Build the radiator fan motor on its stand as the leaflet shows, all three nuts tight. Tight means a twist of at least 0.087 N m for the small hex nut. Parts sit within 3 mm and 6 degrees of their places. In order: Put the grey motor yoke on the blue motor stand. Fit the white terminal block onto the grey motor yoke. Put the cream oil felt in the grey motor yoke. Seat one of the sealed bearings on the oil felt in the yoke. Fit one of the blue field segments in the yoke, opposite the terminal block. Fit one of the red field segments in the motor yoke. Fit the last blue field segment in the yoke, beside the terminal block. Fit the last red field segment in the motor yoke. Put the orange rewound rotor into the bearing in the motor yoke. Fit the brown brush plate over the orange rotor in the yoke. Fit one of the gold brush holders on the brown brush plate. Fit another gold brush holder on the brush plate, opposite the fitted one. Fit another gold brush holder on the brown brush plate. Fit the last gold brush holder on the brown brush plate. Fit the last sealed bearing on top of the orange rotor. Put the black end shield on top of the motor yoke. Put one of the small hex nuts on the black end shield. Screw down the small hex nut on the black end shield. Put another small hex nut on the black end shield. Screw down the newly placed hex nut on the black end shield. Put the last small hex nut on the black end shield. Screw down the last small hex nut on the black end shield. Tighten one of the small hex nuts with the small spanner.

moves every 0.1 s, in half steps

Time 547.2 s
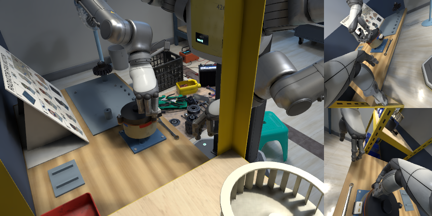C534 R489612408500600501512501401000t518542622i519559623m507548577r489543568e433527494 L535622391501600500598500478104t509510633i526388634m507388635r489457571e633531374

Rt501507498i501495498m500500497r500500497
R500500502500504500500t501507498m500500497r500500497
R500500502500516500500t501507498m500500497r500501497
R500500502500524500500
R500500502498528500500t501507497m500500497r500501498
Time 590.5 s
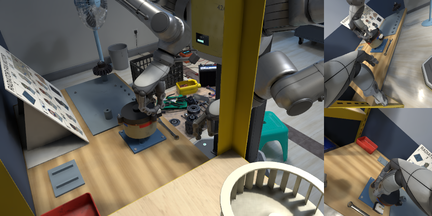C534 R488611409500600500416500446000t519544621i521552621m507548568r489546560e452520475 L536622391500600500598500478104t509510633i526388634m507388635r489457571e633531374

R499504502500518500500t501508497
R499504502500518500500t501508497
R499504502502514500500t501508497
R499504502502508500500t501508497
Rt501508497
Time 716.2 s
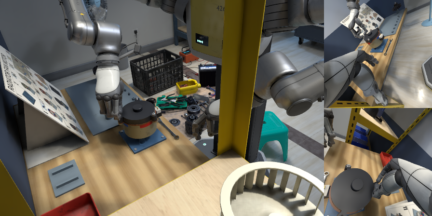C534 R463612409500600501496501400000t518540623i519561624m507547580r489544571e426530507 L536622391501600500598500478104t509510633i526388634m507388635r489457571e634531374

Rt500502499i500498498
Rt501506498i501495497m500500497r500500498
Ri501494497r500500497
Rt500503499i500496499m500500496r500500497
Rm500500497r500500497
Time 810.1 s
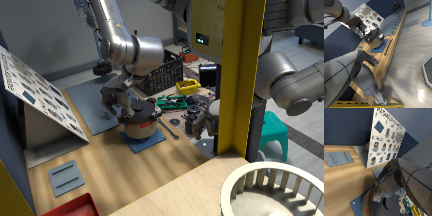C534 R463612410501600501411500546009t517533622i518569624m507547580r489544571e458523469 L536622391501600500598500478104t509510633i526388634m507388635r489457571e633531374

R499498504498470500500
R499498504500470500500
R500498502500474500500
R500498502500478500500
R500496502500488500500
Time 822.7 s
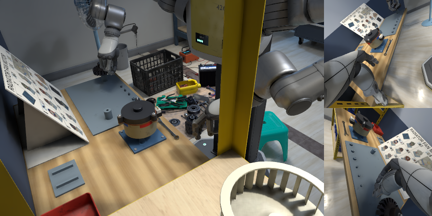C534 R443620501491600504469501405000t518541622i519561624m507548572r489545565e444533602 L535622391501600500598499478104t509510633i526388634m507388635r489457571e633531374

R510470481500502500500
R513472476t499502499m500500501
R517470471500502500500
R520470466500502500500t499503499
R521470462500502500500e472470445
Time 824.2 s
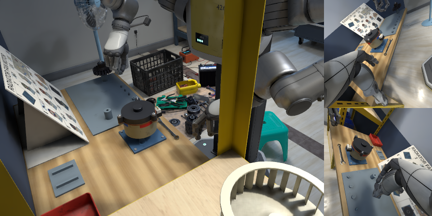C534 R459605466491600504465501406000t518541623i519560624m507548573r489545565e428515555 L535622391501600500598499478104t509510633i526388634m507388635r489457571e633531374

R520492450t499503499e499484428
R521494451t499503499e501484430
R521494451498498500500t499503499
R521498453498496500500t499503499i500497499
R520500458t499503499
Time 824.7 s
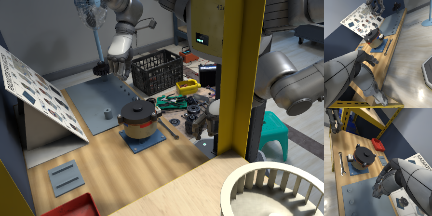C534 R465604452491600504468501405000t518541623i519560624m507548573r489545565e428512537 L536622391501600500598499478104t509510633i526388634m507388635r489457571e633531374

R520498458t499503499
R520496458498498500500t499503499
R521496462t499503498
R520496464500498500500t499503498e512496456
R516496467t499503499e511496460
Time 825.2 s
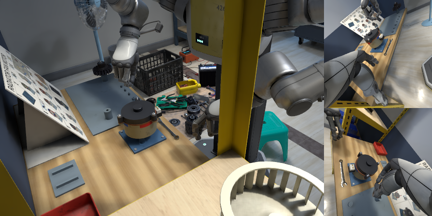C534 R470604440491600504469501405000t518541622i519561624m507548573r489545565e430511522 L536622391501600500598499478104t509510633i526388634m507388635r489457571e633531374

R516498471498498499500t499503499e508500465
R514502474498498499500t499503499
R513508476t499503499
R514516480t499503499
R513520484t499503499
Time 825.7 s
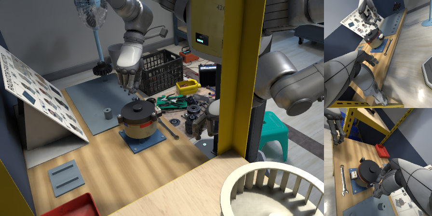C534 R474606433492600504470501405000t518541622i519560624m507548573r489545565e432512513 L536622391501600500598500478104t509510633i526388634m507388635r489457571e633531374

R508514490t499503499
Rt499503499
Rt499503499
Rt499503499
R499498504t499503499
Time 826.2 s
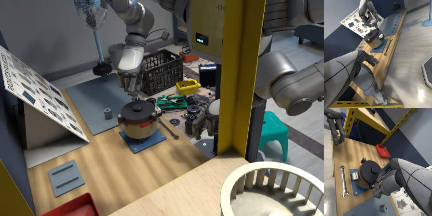C534 R474608432492600503470501405000t518541622i519560624m507548573r489545565e433514510 L536622391501600500598500478104t509510633i526388634m507388635r489457571e633531374

Rt499503499
Rt499503499
Rt499503499
Rt499503499
R499498504t499503499
Rt499503499
Rt499503499
Rt499503499
Rt499503499
R501500504t499503499
R501502504t499503499
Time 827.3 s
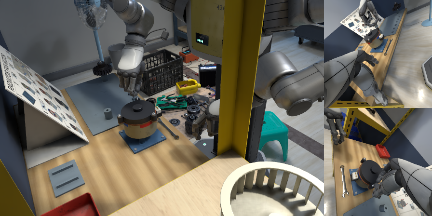C534 R474608432492600503470501405000t518541622i519560624m507548573r489545565e432514510 L536622391501600500598500478104t509510633i526388634m507388635r489457571e633531374

R501502504t499503499
R503504503t499503499
R503504503t499503499
R503502503t499503499
R501500504t499503499
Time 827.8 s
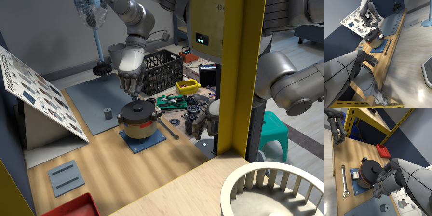C534 R475609432492600503470501405000t518541622i519560624m507548573r489545565e432514509 L536622391501600500598500478104t509510633i526388634m507388635r489457571e633531374

Rt499503499
Rt499503499
Rt499503499
Rt499503499
Rt499503499
Rt499503499
R501500504t499503499
Rt499503499
R500502502t499503499
Rt499503499
Rt499503499
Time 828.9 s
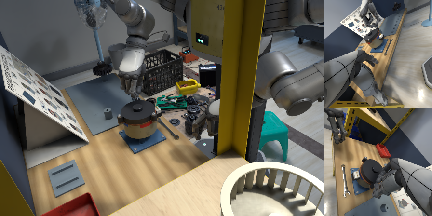C534 R475609432492600503470501405000t518541622i519560624m507548573r489545565e432515509 L536622391501600500598500478104t509510633i526388634m507388635r489457571e633531374

R499500504t499503499
R499502504t499503499
Rt499503499
R500502502t499503499
Rt499503499
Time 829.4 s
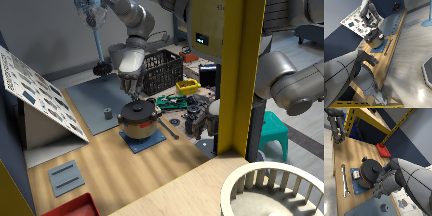C534 R475610432492600503470501405000t518541623i519560624m507548573r489545565e432515509 L536622391500600500598500478104t509510633i526388634m507388635r489457571e633531374

R501500504t499503499i501496498
Rt499504499r500500499
Rt499504499m500500499
R501500504t499504499
Rt499504499
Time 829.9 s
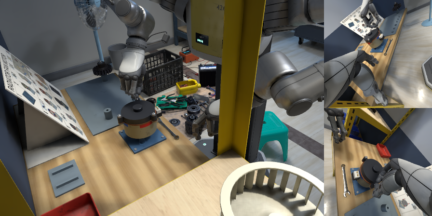C534 R475610432491600503470500405000t518541623i519560624m507548573r489545564e432515509 L536622391501600500598500478104t509510633i526388634m507388635r489457571e633531374

Rt499503498
Rt499503498m500500501
Rt499503498r500500501
Rt499503499
R501500504t499503499
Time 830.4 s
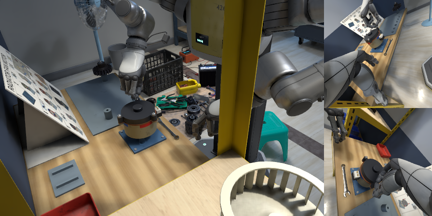C534 R475610432492600503470501405000t518541622i519561624m507548573r489544565e432515509 L536622391501600500598500478104t509510633i526388634m507388635r489457571e633531374

R501500504500500498500t499503499
R499502504499500496500t499503499
R499502502499500494500t499504499i501495498r500500499
R499500504498500492500t499504499m500500499
R499500504496500493500t499505498i501494497m500500498r500501498
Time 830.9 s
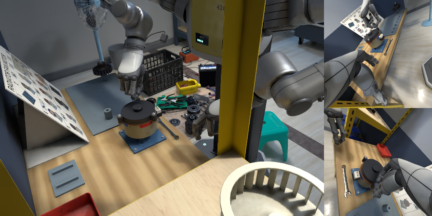C534 R475610432496600502470501405000t518542622i520561624m507548573r489545565e431516511 L536622391500600500598500478104t509510633i526388634m507388635r489457571e633531374

R501502504497500495500i500494497m500500497r500501498
R501502504499500494500t500502499i500495498r500501498
hold
R501498504500500502500
hold
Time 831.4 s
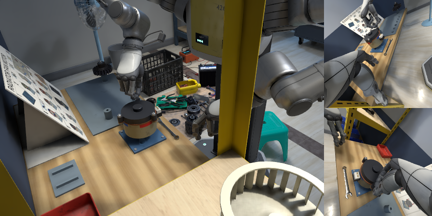C534 R475611432499600501470501405000t519545621i519560624m507548570r489546562e430518512 L536622391501600500598500478104t509510633i526388634m507388635r489457571e633531374

hold
Rm500500499
hold
Rt500501500i501496498
Rt499497500i500499498m500500502r500499502
Rt498492501i499504500m500500505r500499506
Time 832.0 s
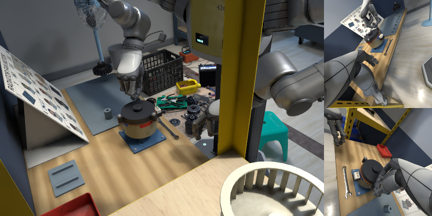C534 R475611432498600501470501405000t519545621i519560623m507548570r489545563e430517512 L535622391501600500598500478104t509510633i526388634m507388635r489457571e633531374

Rt498489501i499508500m500500509
Rt498490501m500500508r500499506
Rr500499504
Rt500498500
Rm499500501
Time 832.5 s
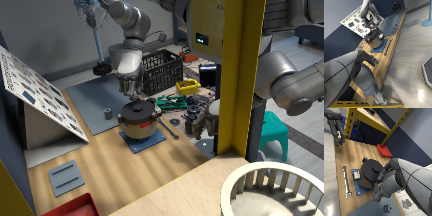C534 R475611432498600501470501405008t517533622i518568624m507547580r489544571e430517512 L536622391501600500598500478104t509510633i526388634m507388635r489457571e633531374

hold
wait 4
R499500504500500498500
R499502504499500496500
hold
hold
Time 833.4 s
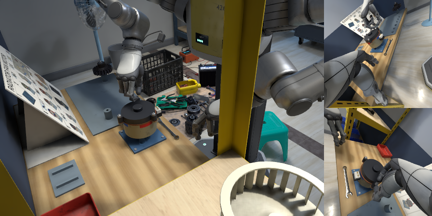C534 R475611432500600501470501405008t517533622i518568624m506547580r489544571e429518513 L536622391501600500598500478104t509510633i526388634m507388635r489457571e633531374

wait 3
Rt500502500i500498500
R500500502t501505500i501495500
R498500500
Rt501505500i500495500
Rt501505500i500495500
R501498504t501505500i500495500
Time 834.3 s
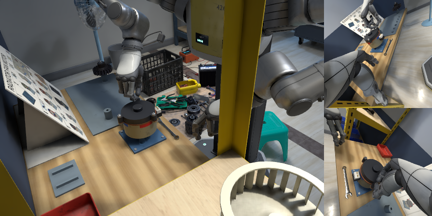C534 R474611432500600501470501405000t518539622i519563624m506547580r489544571e429518513 L536622391501600500598500478104t509510633i526388634m507388635r489457571e633531374

Rt500499500i501495500
Rt500501499i500498499
Rt500504498i500496497m500500499r500500499
Rt501506498i501495497m500500496r500500497
Ri501496498
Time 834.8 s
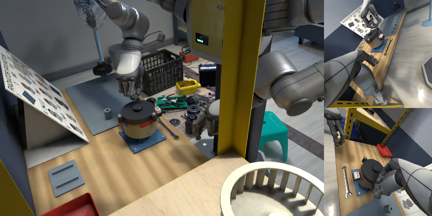C534 R474611432500600501470501405000t518540622i519560623m506547577r489544569e429518513 L536622391501600500598500478104t509510633i526388634m507388635r489457571e633531374

Rm500500497r500500497
Rt500506498i500495498m500500497r500500497
Rt500506498m500500497r500500497
hold
Rm500500497r500501497
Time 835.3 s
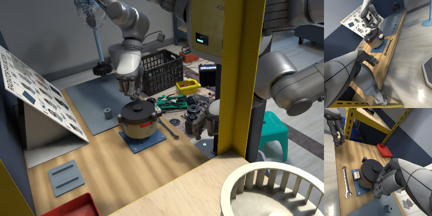C534 R474611432500600501470501405000t518540622i519560623m507547573r489544565e429518513 L536622391501600500598500478104t509510633i526388634m507388635r489457571e633531374

hold
R500500502500502500500m500500497r500501497
R501500504500512500500t500506498m500500497r500501497
R501500504498522500500
R501500504498528500500t500506498m500501498r500501499
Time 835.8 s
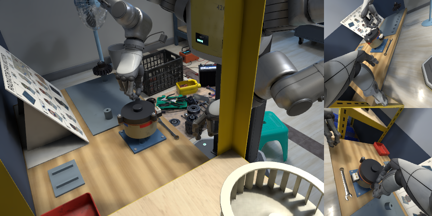C534 R474611432500600500460500409000t518540622i519560624m507547569r489545561e430518511 L536622391501600500598500478104t509510633i526388634m507388635r489457571e633531374

R501500504500530500500
R501500504500530500500
R503500503500530502500
R501500504500530502500
R501500504500532500500
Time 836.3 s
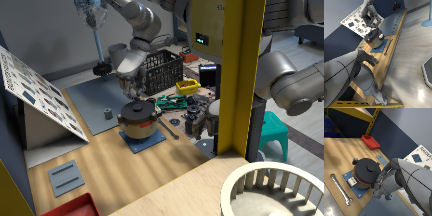C534 R474611432500600501435500424000t518541622i519560624m507548568r489546561e433518504 L536622391501600500598500478104t509510633i526388634m507388635r489457571e633531374

R501500504500534500500e518496465
R500500502500534500500
R500500502500534500500
R500500502500534500500t500506497i501496498r500501499
R500502502502534501500
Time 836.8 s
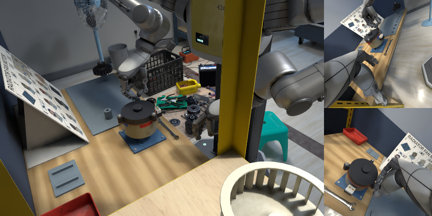C534 R474611433501600500414501449000t518540622i519560623m507548568r489547560e438517495 L536622391501600500598500478104t509510633i526388634m507388635r489457571e633531374

R502500501502534501500t500507497
R502500501500534500500t500507498
R502500501498534500500t500507498
R502500501500536500500t500506498
R500500502500536500500t500506498
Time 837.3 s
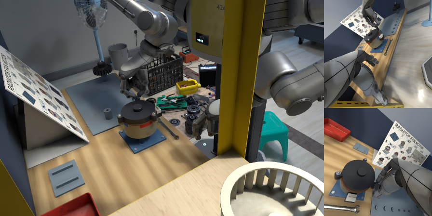C534 R474611433501600501402501480000t518541622i519560623m507548568r489547560e442519487 L536622391501600500598500478104t509510633i526388634m507388635r489457571e633531374

R500500502500534500500t500506497
R500500502500534500500t500506497
R500500502500536500500t500506497
R500500502500536500500t500506497
R500500502500534500500t500506498e512508481
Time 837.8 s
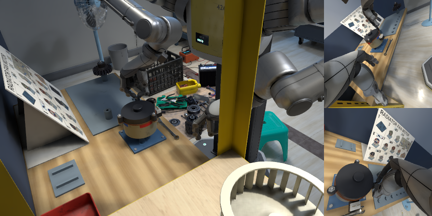C534 R474611433501600501401501513000t518541622i519560623m507548568r489547560e445522482 L536622391501600500598500478104t509510633i526388634m507388635r489457571e633531374

R500500502500534500500t500506498e512508483
R500500502500534500500t500506498
R500500502500532500500t500506498
R500500502500532500500t500506497
R500500502500532500500t500506498
